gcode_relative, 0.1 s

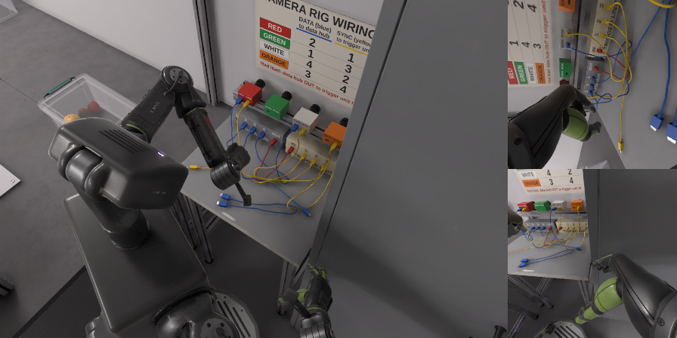R 312 -145 136, -14 61 -78, 98 22 0, 96, tips 15 -12 123, 21 106 124, 4 106 125, -13 107 122, -28 104 102. L 358 287 137, -14 63 -77, -98 -22 0, 10, tips 15 -29 124, 15 -65 126, 6 -43 74, -10 -40 66, -21 -39 60. Base. Camera 61 -356 1085, 30 50 -81, 85 -53 -1

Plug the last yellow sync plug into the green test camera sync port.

T2 G91 G1 X-10.3 Y18.5 Z-8.4 A-0.3 B-0.2 C6.0 S9.8
